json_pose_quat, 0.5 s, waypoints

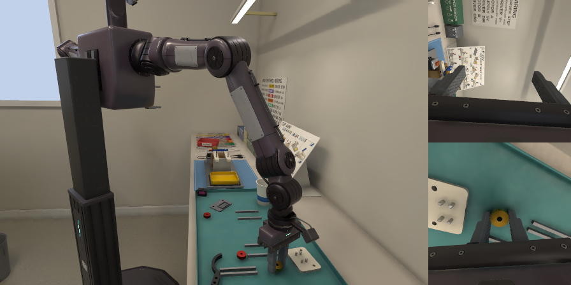R 88 -696 878, 0 0 -100, -98 22 0, 28. L 429 303 1241, 71 -71 0, 0 0 100, 110. Base. Camera -413 -919 1349, 72 65 -26, 67 -74 2
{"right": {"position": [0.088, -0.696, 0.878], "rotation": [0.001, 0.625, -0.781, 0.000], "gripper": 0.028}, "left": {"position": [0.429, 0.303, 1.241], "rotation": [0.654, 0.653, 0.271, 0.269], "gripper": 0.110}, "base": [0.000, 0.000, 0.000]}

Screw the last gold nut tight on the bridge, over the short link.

{"right": {"position": [0.103, -0.678, 0.905], "rotation": [0.000, 0.666, -0.746, -0.001], "gripper": 0.022}, "left": {"position": [0.429, 0.302, 1.241]}}
